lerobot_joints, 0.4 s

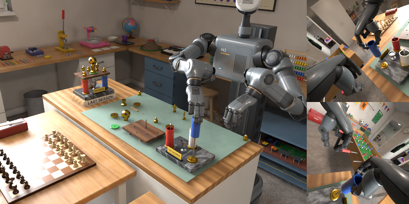R joints 76 13 -56 73 54 -65 24, 644 176 249, 4 2 -100, 69 72 4, 30, tips 17 23 123, 26 70 125, 6 70 124, -14 42 56. L joints 22 48 -1 116 51 -90 13, 580 312 251, 0 0 -100, -97 26 0, 20, tips 17 -29 123, 25 -65 125, 6 -65 124, -13 -40 67. Torso joints 634. Base. Camera 1521 832 799, -63 -67 -40, -73 68 2
{"right_j1.pos": 75.6, "right_j2.pos": 13.1, "right_j3.pos": -56.0, "right_j4.pos": 72.8, "right_j5.pos": 54.4, "right_j6.pos": -65.1, "right_j7.pos": 23.9, "right_grip.pos": 32, "right_thumb_x.pos": 17.0, "right_thumb_y.pos": 23.4, "right_thumb_z.pos": 123.5, "right_index_x.pos": 25.6, "right_index_y.pos": 70.2, "right_index_z.pos": 124.7, "right_middle_x.pos": 5.6, "right_middle_y.pos": 70.3, "right_middle_z.pos": 124.1, "right_ring_x.pos": -13.5, "right_ring_y.pos": 42.4, "right_ring_z.pos": 56.2, "left_j1.pos": 22.0, "left_j2.pos": 47.5, "left_j3.pos": -1.0, "left_j4.pos": 115.9, "left_j5.pos": 50.5, "left_j6.pos": -89.6, "left_j7.pos": 13.1, "left_grip.pos": 21, "left_thumb_x.pos": 16.8, "left_thumb_y.pos": -28.7, "left_thumb_z.pos": 123.3, "left_index_x.pos": 25.1, "left_index_y.pos": -65.0, "left_index_z.pos": 124.8, "left_middle_x.pos": 5.6, "left_middle_y.pos": -64.9, "left_middle_z.pos": 124.2, "left_ring_x.pos": -13.1, "left_ring_y.pos": -40.2, "left_ring_z.pos": 66.5, "t1.pos": 633.8, "forward.pos": 0.0, "left.pos": 0.0, "turn_left.pos": 0.0}

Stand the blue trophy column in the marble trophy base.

{"right_j1.pos": 70.3, "right_j2.pos": 11.6, "right_j3.pos": -59.8, "right_j4.pos": 70.4, "right_j5.pos": 51.0, "right_j6.pos": -59.1, "right_j7.pos": 23.7, "right_grip.pos": 16, "right_thumb_x.pos": 19.3, "right_thumb_y.pos": 43.5, "right_thumb_z.pos": 118.4, "right_index_x.pos": 24.7, "right_index_y.pos": 59.3, "right_index_z.pos": 121.7, "right_middle_x.pos": 5.6, "right_middle_y.pos": 61.8, "right_middle_z.pos": 121.2, "right_ring_x.pos": -13.4, "right_ring_y.pos": 42.1, "right_ring_z.pos": 56.9, "left_j1.pos": 22.0, "left_j2.pos": 47.5, "left_j3.pos": -1.0, "left_j4.pos": 116.0, "left_j5.pos": 50.5, "left_j6.pos": -89.5, "left_j7.pos": 13.1, "left_grip.pos": 21, "left_thumb_x.pos": 16.9, "left_thumb_y.pos": -28.0, "left_thumb_z.pos": 123.6, "left_index_x.pos": 25.4, "left_index_y.pos": -65.0, "left_index_z.pos": 124.8, "left_middle_x.pos": 5.6, "left_middle_y.pos": -64.1, "left_middle_z.pos": 124.4, "left_ring_x.pos": -13.3, "left_ring_y.pos": -40.5, "left_ring_z.pos": 66.9, "t1.pos": 634.0, "forward.pos": 0.0, "left.pos": 0.0, "turn_left.pos": 0.0}
